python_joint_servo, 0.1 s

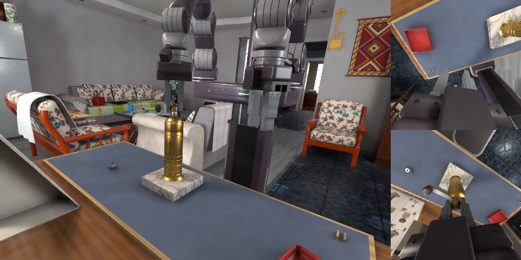R joints -25 32 18 84 1 46 165, 466 12 264, 0 0 -100, -63 77 0, 23. L joints 8 19 29 92 -1 39 -38, 450 262 254, 0 0 -100, -51 -86 0, 35. Torso joints 796. Base. Camera 894 413 344, -78 -58 -25, -61 79 5
right.servo_j([-0.429, 0.555, 0.316, 1.469, 0.015, 0.800, 2.876])
right.gripper.move(0.023)
left.servo_j([0.146, 0.339, 0.509, 1.612, -0.022, 0.679, -0.665])
left.gripper.move(0.035)
torso.move(0.796)
base.move(0.000, 0.000, 0.000)

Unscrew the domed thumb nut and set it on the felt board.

right.servo_j([-0.432, 0.556, 0.314, 1.466, 0.013, 0.805, 2.764])
right.gripper.move(0.015)
left.servo_j([0.147, 0.339, 0.510, 1.612, -0.021, 0.678, -0.667])
